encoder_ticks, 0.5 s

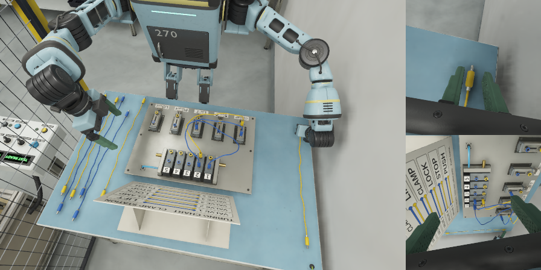R joints 115 10 -78 39 105 -98 -70, 622 -84 337, -9 36 -93, -97 -24 1, 110. L joints 98 61 -125 55 105 -97 -11, 311 612 36, -71 1 -71, 2 100 0, 29. Torso joints 472. Base. Camera 944 226 911, -51 -7 -86, -15 99 1
3360,2158,1164,2492,3245,933,1253,110,3166,2739,630,2677,3237,945,1927,29,472,0,0,2048

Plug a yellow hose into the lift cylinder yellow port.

3361,2154,1164,2486,3245,932,1251,110,3105,2713,642,2633,3252,981,1911,29,472,0,0,2048
